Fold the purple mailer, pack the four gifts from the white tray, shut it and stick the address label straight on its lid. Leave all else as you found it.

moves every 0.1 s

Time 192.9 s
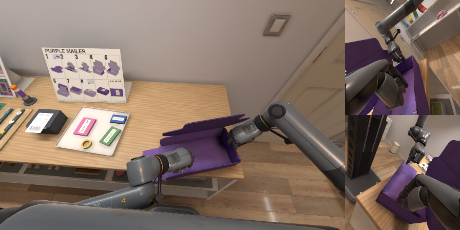C554 R566646316502600494401501486000t515544623i524551625m506550624r487552621e614593239 L516644298530594519416535459000t523456581i523453624m506456575r487460567e397608243

hold
Rt503515494i499492497m500497499
Rt504525489i499487495m500494498
Ri499487494m500494497 L503496507501497500500
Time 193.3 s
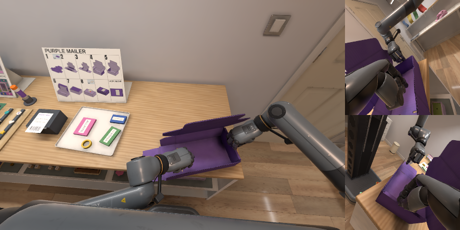C554 R566646316502600494401501486000t515544623i524550624m506550624r487552621e614593239 L516644298530594519416535458000t523456581i523453624m506456575r487460567e397608243

Rt504517493i499491496m500496498 L505491514502494499500e509508496
Rt503513495i499493497m500497499 L506489518503492498500
Rt504516493i499491496 L506489520504492498500
Rt504517493m500496498 L505491525
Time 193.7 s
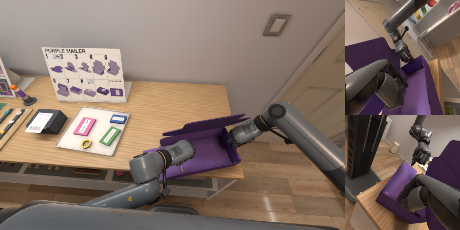C554 R566646316502600494401501486000t515544623i524551624m506550624r487552621e614593239 L518639306530592527422540451000t523456581i523453624m506456575r487460567e402612240

Rt504518492 L504494531501498500500
Rt504519492i499489496 L502497532
Rt504520491i499489495m500495498 L499499527
L498500524
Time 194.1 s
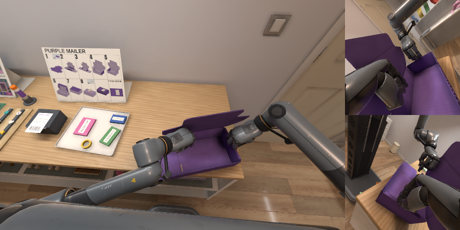C554 R566646316502600494401501486000t515544623i524551624m506550624r487552621e614593239 L518637318530592527422540451000t523456581i523453624m506456575r487460567e404612249

Rt504518493i499491496m500496498 L497501524
Rt504520492i499489496m500496498 L497501524
L497501524
Rt503516494i499492497m500497499 L497500524
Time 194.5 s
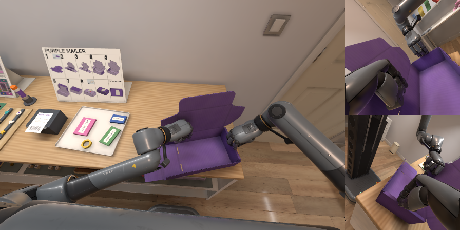C554 R566646316502600494401501486000t515544623i524550624m506550624r487552621e614593239 L517637327529592528422540451000t523456581i523453624m506456575r487460567e403610257

Rt503511496i500495497m500498499 L497501524
Rt503510497i500495498 L498501517
Rt503512495i499494497
Rt503516494i499492497m500496499 L501500502
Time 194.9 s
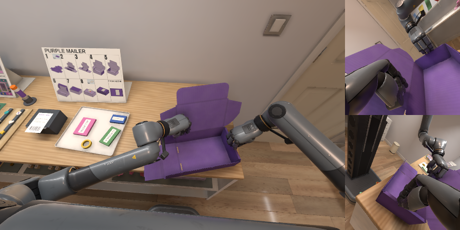C554 R566646316502600494401501486000t515543623i524551624m506550623r487552621e614593239 L516637333529592528422540451000t523456581i523453624m506456575r487460567e403608262

Rt503515494m500497499 Lr500500499
Rt504518492i499491496m500496498
Rt503516494i499492497m500497499
Rt503517493i499491496
Rt504518492m500496498 L502502502
Rt503516493 Lr500500501
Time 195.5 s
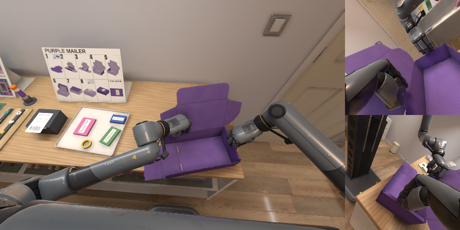C554 R566646316502600494401501486000t515544623i524550624m506550623r487552621e614593239 L516637333529591528422540451000t523456581i523453624m506456575r487460566e403609262

Rt504518492
Rt504521491i499489495m500495498
Rt504523490i499488495
Rt504522490
Rt504520491i499489495
Rt504517493i499491496m500496498
Rt504518493
Rt504519492i499490496
R502506500t504519492 L501502500
R502497500t504517493i499491496 L498502495
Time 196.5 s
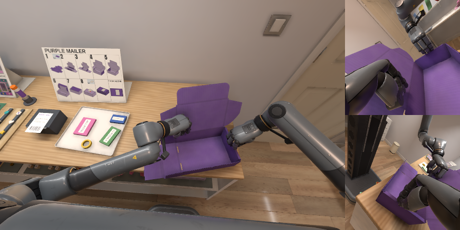C554 R566646316502600493401501486000t515544623i524551624m506550624r487552621e614593239 L516638332529591528423540451000t523456581i523453624m506456575r487460567e403609261

R496489500499502500500t504516493i499492496 L491503491500501499500
R479487501500508501500t503515494i499491496m500496498 L475505489501503498500
R462495501500513502500t504518493i499489496m500495498 L461509489502505497500
R457513500500516502500t504520491i499488495m500494497 L454512490502504496500
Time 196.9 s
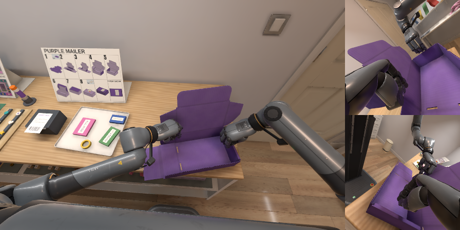C554 R555643316500600493400500500000t516545623i524552625m506551624r487552621e612594238 L504640328534590528422543456000t523456581i523453624m506456575r487460567e393603256

R463528500500515502500t503516494i499490496m500495498 L456514494502503496500
R477532500500511502500t503511496i499492497m500497499 L467513497501502497500
R489529500501508502500 L476511500501501498500
R494528500501506502500t503509496i499494497 L480510500501501498500
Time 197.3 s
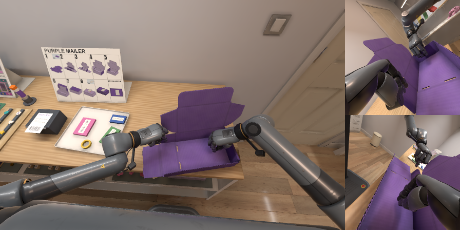C554 R546656316496600493401497516000t516545623i524552625m506551625r487552621e607601235 L490645326538588529422548458000t523456581i523453624m506456575r487460567e384594250

R495526499501505501500t502508497 L480510500501501498500
R496522500t502511496i499493497 L480511501501501498500
R498519500t504519492i499488495m500495497 L483510503501500498500
R500516500t504518492i499489495 L490507502
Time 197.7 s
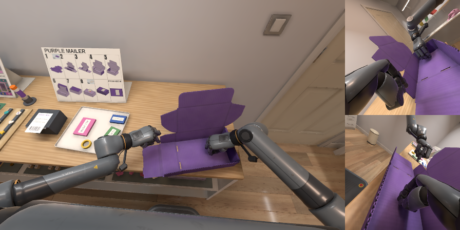C554 R545665316495600493402497519000t516545623i524552625m506551624r487552621e604604234 L483649327541586530424551460000t523456581i523453624m506456575r487460567e382590249

R500512500t503516494i499490496
R501508499t503518492i499488495
Rm500494497
R501508500499500500500t503516493i499489495m500495497
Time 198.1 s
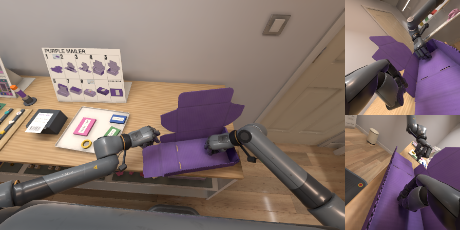C554 R545666316495600494402496519000t516545623i524552625m506551624r487552621e604604235 L482649327541586530424551460000t523456581i523453624m506456575r487460567e382590249

hold
Rt503517493
Rt504519491i499487494m500493497
Rt504520491 L500500502
hold
Rt504518492i499487495m500494497
Rt504517492i499488495
hold
Rt503516493m500495497
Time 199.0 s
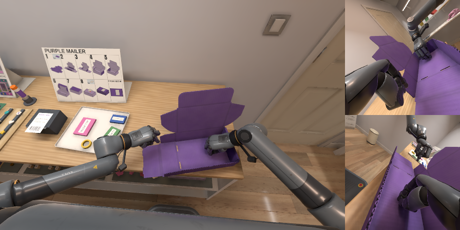C554 R545666316495600494402496519000t516545622i524552624m506551624r487552621e604604235 L482649327541586530424550460000t523456581i523453624m506456575r487460567e381590249

Rt504519492i499487495m500494497 L498502505502499501500
Rt504520491 L496504509506497502500
Rt504519492 L495505512508496502500
Rt503515494i499490496m500495498 L495505514508495503500
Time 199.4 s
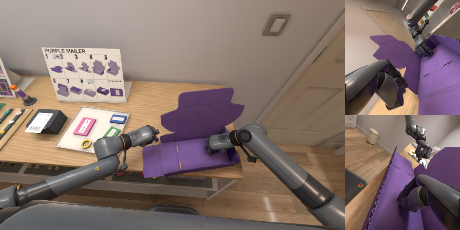C554 R545665316495600494402496519000t516545622i524551625m506551624r487552621e604604235 L481650330538584538424552461000t523456581i523453624m506456575r487460567e384594245

Ri499491496 L497506518506496502500
Rt503513495m500496498 L501506521
Ri499492496 L512504520
Rt503514494i499491496 L523502513
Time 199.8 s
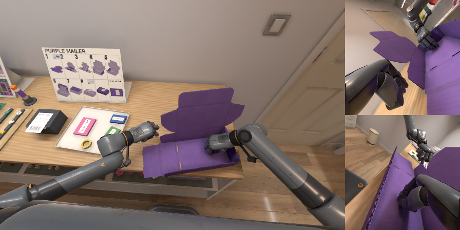C554 R545665317495600494402496519000t516545623i524552625m506551624r487552621e604604235 L480652337535583544425553461000t523456581i523453624m506456575r487460567e388599247

Rt503516493i499490495m500495497 L521500501500499502500
Rt504518492i499488495m500494497 L510499489499497503500
Rt504520491i499486494m500493497 L504499482498495503500
Rt504521490 L505498480499495504500
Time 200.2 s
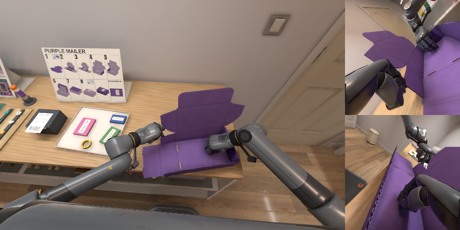C554 R545666316495600494402496519000t516546622i524552624m506551624r487552621e604604235 L487652335532584544424550458000t523456581i523453624m506456575r487460567e392604242

Rt504519492i499487495m500494497 L509498480499495504500
Rt504517492i499488495 L512499481499494504500
Rt504516493i499489495m500495497 L515499483499494503500
Rt503515494i499490496m500495498 L517498485500495503500
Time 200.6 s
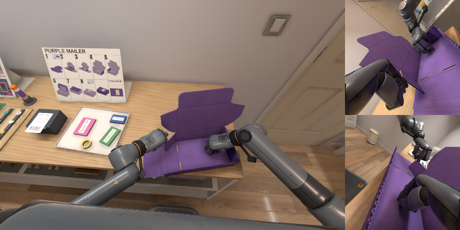C554 R545665316495600494402496519000t515545622i524551625m506551624r487552621e604604235 L491651327524586545425545451000t523456581i523453624m506456575r487460567e400610229

Rt504518492i499489495m500494497 L519498488500495503500
Ri499488495 L521499490500495503500
Rt504517493i499489495 L523500494500495502500
Rt504518492 L524500497500495502500
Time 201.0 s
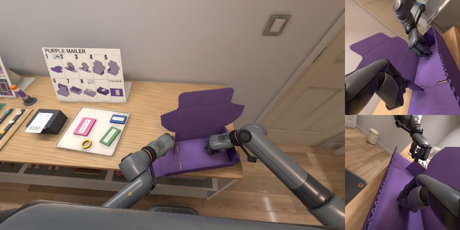C554 R545666317495600494402496519000t515545622i524551624m506551624r487552621e604604235 L500650322516587546428543445000t523456581i523453624m506456575r487460567e414615220

L524500501500495503500
Ri499488495 L524500504501495503500
Rt504519492 L523500507501494502500e536507496
L521501510501493502500e532506500
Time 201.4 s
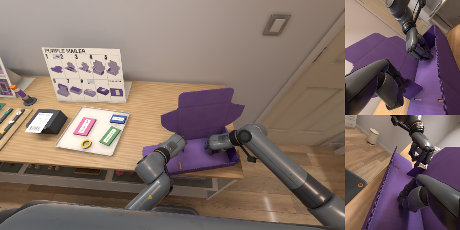C554 R545666317495600494402496519000t515545622i524552624m506551624r487552621e604604235 L509650323509587548431540440000t523456581i523453624m506456575r487460567e429619216

Rt504518492i499489495 L519502512502493502500e530505503
Rt503515494i499490496m500495498 L517502514503493502500i500499500e528504504
L514502515503493502500e524503506
L511502515503493501500e520503507
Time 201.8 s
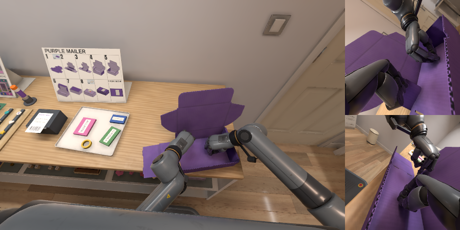C554 R545666317495600494402496519000t515546622i524552625m506551624r487552621e604604235 L516651328501585552437541434000t523457581i523454624m506456575r487460567e441621218

Rt503514494 L507502511503495501500i500498501e513502505
Ri499491497
Ri499491496 L500501503500499500500
Rt503513495m500496498 Li500499500
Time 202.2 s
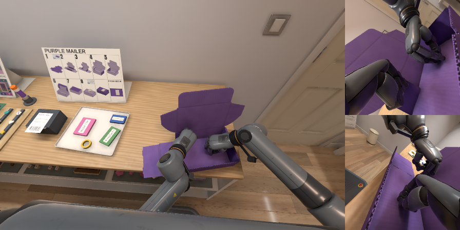C554 R545665317495600494402496519000t515545622i524551625m506551624r487552621e604604235 L518651331498584554439542432000t523456581i524452624m506456575r487460567e445621219

hold
Rt504516493i499490495m500495497
Rt504517492i499489495
Rt504519492i499487495m500494497
Rt505522489i499485493m500493496 L501501504i500498501e496501506
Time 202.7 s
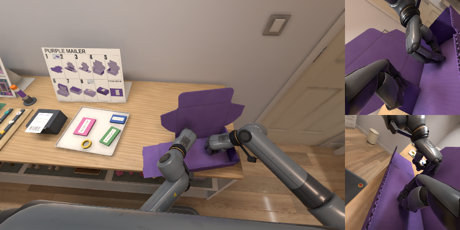C554 R545666317495600494402496519000t515546622i524552625m506551624r487552621e604604235 L518651331498584554440542432000t523457581i523453624m506456575r487460567e445621219

Rt504521490i499486494 L502501505
Rt504519492i499488495m500494497
Rt504520491i499487494m500493497 Li500499500
hold
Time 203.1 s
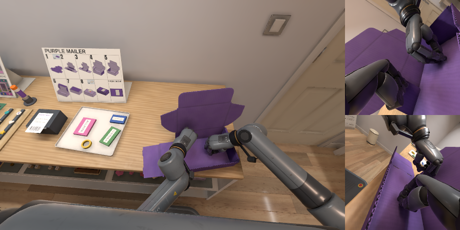C554 R545666317495600494402496519000t515546622i524551624m506551624r487552621e604604235 L518651332498584554440542432000t523456581i524453624m506456575r487460567e444622221

Rt504517493i499489495m500494497
hold
L499500500500501500500e493501503
L497500495499503499500i500498500e479502506
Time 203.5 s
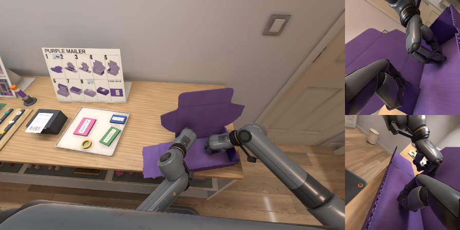C554 R545666317495600494402496519000t515546622i524552624m506551624r487552621e604604235 L518651331498584554439542433000t523457581i523453624m506456575r487460567e443622221

Rt504516493 L493500489498505499500e468501507
L487500486497507499500i500498500
L482500485496509498500i500497500
L479500486496509497500
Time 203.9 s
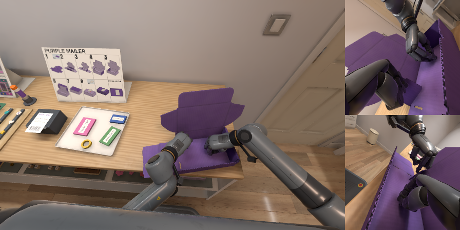C554 R545665317495600494402496519000t515546622i524552624m506551624r487552621e604604235 L512651324506586550433541438000t523457581i523453624m506456575r487460567e428621223

L477500489497508497500i500498501
L475500493498507498500i500499500
L475500498499507498500i500501500
L477501502499506498500
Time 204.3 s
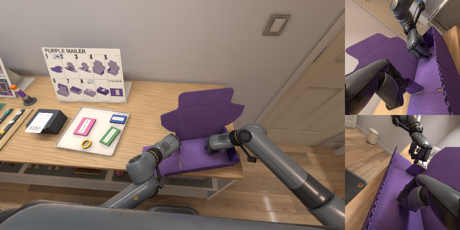C554 R545665317495600494402496519000t515546622i524552624m506551624r487552621e604604235 L502650321515587547428542445000t523456581i524453624m506456575r487460567e411615225

L481502501498505498500
Rt504517492 L486502493496507499500
L491502485494509500500
Rt504518492i499488495 L492503481492510501500
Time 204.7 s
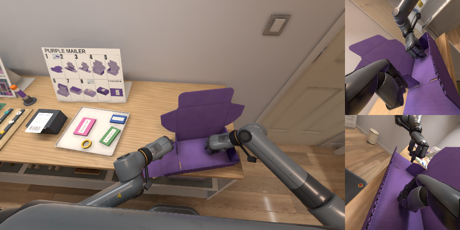C554 R545665316495600494402496519000t515546622i524552624m506551624r487552621e604604235 L497651317520589541424540449000t523456581i523453624m506456575r487460567e398608230

Rt504520491i499487495m500493497 L491503480492509501500
L489502479493509501500
Rt504518492i499488495m500494497 L487501479493508500500
Rt504514494i499491496m500495498 L486500479493508500500
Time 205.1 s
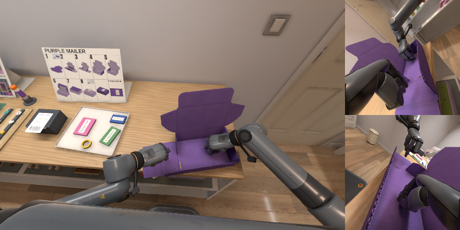C554 R545665317495600494402496519000t515546622i524551625m506551624r487552621e604604235 L492652306524593527417534457000t523456581i523453624m506456575r487460567e386596237

L487501476492509501500
Rt504515494i499490496 L487501470491510501500
Rt504517493i499489495m500494497 L490501466491510501500
L501501469495508500500
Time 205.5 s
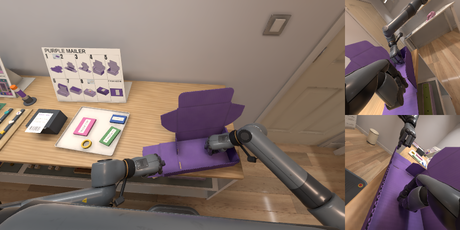C554 R545665316495600494402496519000t515546622i524551624m506551624r487552621e604604235 L487652292525596513411528465000t523456581i523453624m506456575r487460567e377582243

Rt504516493i499490495m500495497 L513502478498504500500
Rt504517493 L525503491
Rt504519492i499488495m500494497 L528502501
Rt505522490i499486494m500493497 L517501504500501500500
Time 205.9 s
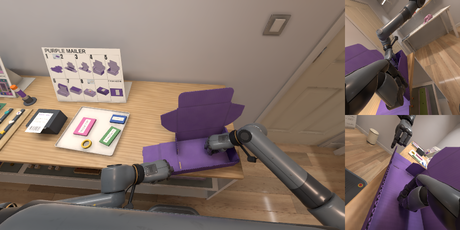C554 R545665317495600494402496519000t515546622i524552624m506551624r487552621e604604235 L497653289526596512410528467000t523456581i523453624m506456575r487460567e380589243

Rt504520491i499487495 L505501503
Rt504516493i499489495m500494497
Rt504514494i499490496 L500500501
L500500504
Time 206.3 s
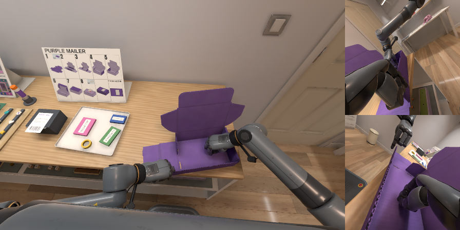C554 R545665317495600494402496519000t515546622i524551624m506551624r487552621e604604235 L497653289526596512410529468000t523456581i523453624m506456575r487460567e381590244

Rt504516493 L498499510
L496499516500501500500
L496499520500502500500
L498499522500502500500
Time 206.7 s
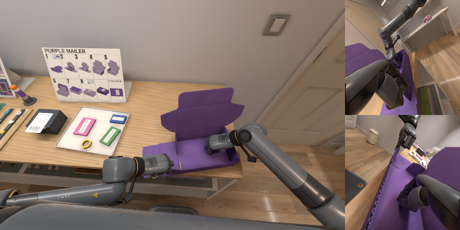C554 R545665317495600494402496519000t515546622i524551625m506551624r487552621e604604235 L496653295526596512409529469000t523456581i523453624m506456575r487460567e380587250

L502499522499502500500
L506499522499503500500
L509498522500503500500
L512498521500503500500
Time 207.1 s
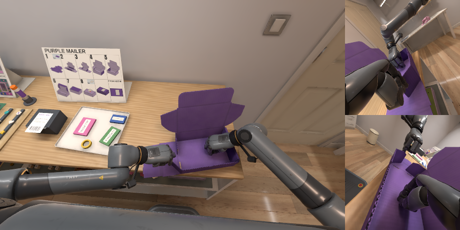C554 R545665316495600494402496519000t515546622i524551625m506551624r487552621e604604235 L498652304527596510408529473000t523456581i523453624m506456575r487460567e382585261

L515499518500504500500
L516499515500504501500
L519499512500504500500
L521499510499503500500
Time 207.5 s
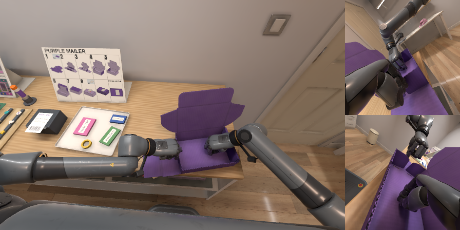C554 R545665316495600494402496519000t515546622i524551625m506551624r487552621e604604235 L506651309527596509407529478000t523456581i523453624m506456575r487460567e386585272

L522499506499503500500
L522500503500504500500
L522501500499505500500
L521502497498505500500
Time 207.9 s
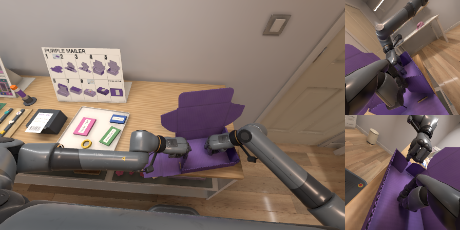C554 R545665317495600494402496519000t515546622i524551625m506551624r487552621e604604235 L515651309528596506405528484000t523456581i523453624m506456575r487460567e393587281

L519502495497505500500
L517502493497505499500
L514502492497504499500
L511502491497504500500e509496512
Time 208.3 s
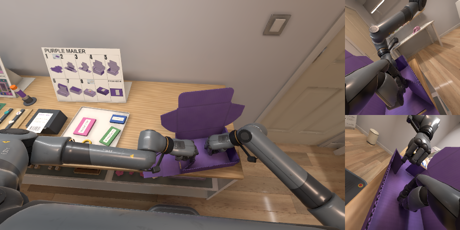C554 R545665316495600494402496519000t515546622i524551625m506551624r487552621e604604235 L522652305529596500405528489000t523456581i523453624m506456575r487460567e398588287

L508501493i500499500
L505500496499501500500
L503501498
Li500497501
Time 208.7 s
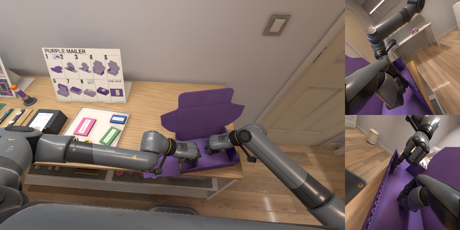C554 R545666317495600494402496519000t515546622i524551625m506551624r487552621e604605235 L524653303529596498405528490000t523456580i523453623m506456575r487460567e400588289

Li500496501
hold
Li500501500
L498500504500499500500
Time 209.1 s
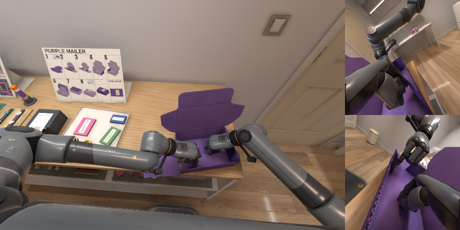C554 R545666316495600494402496519000t515546622i524551625m506551624r487552621e604605235 L523653303529596498405528490000t523456580i524451624m506456575r487460567e400588289

L493499509501498500500i500503499
L488499513502497500500i500503498
L483499514503495501500i500501499
L479499511504494501500i500499500
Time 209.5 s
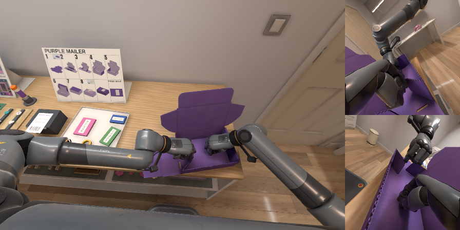C554 R545666316495600494402496519000t515546622i524551625m506551624r487552621e604604235 L517652308528596504405528486000t523456580i523454622m506456575r487460567e397587286

L476500507503493501500i500502499
L475500504502494500500i500499501
L476501500501495500500i500500501
L478502497500496500500i500499501
